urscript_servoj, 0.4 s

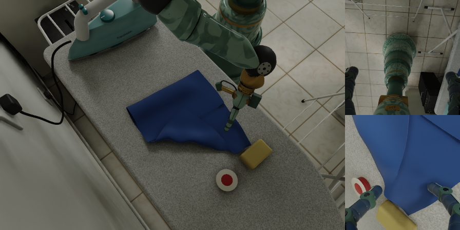R joints 27 78 -59 113 -150 76 114, 310 -404 916, 24 -51 -83, -36 75 -56, 45, tips 0 -26 96, 0 30 97. L joints 110 13 -78 88 -72 106 -11, 358 -25 1234, 0 0 -100, 0 -100 0, 83, tips 0 50 96, 0 -49 97. Torso joints 475. Camera 383 -651 1533, -27 23 -94, 63 77 1
servoj([0.4728, 1.3693, -1.0295, 1.9791, -2.6148, 1.3197, 1.9906]) # right
rq_move(116) # right
set_thumb([0.000, -0.026, 0.096]) # right
set_index([0.000, 0.030, 0.097]) # right
servoj([1.9212, 0.2349, -1.3572, 1.5429, -1.2637, 1.8553, -0.1849]) # left
rq_move(0) # left
set_thumb([0.000, 0.050, 0.096]) # left
set_index([0.000, -0.049, 0.097]) # left
set_torso([0.475])

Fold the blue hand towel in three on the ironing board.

servoj([0.3504, 1.6702, -1.1057, 2.0609, -2.6431, 0.9259, 1.9532]) # right
rq_move(129) # right
set_thumb([0.000, -0.025, 0.096]) # right
set_index([0.000, 0.026, 0.096]) # right
servoj([1.9206, 0.2354, -1.3576, 1.5418, -1.2644, 1.8553, -0.1869]) # left
